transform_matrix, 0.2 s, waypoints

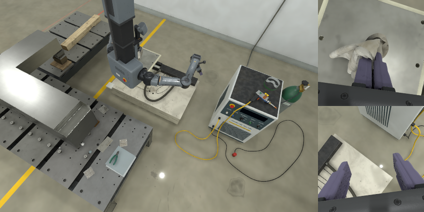R 625 -482 544, 46 -27 -85, -50 -86 0, 75. L 629 459 274, 51 19 -84, 34 -94 0, 7. Base. Camera -741 -940 1944, 43 30 -85, 65 -76 6
right matrix: 0.733 -0.502 0.459 0.625 -0.426 -0.865 -0.265 -0.482 0.531 -0.001 -0.848 0.544; gripper: 0.075
left matrix: 0.793 0.339 0.506 0.629 0.284 -0.941 0.185 0.459 0.538 -0.004 -0.843 0.274; gripper: 0.007
base: 0.000 0.000 0.000

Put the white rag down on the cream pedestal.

right matrix: 0.733 -0.502 0.460 0.626 -0.426 -0.865 -0.265 -0.482 0.531 -0.002 -0.848 0.544
left matrix: 0.793 0.339 0.507 0.631 0.285 -0.941 0.184 0.458 0.539 -0.001 -0.842 0.232; gripper: 0.004
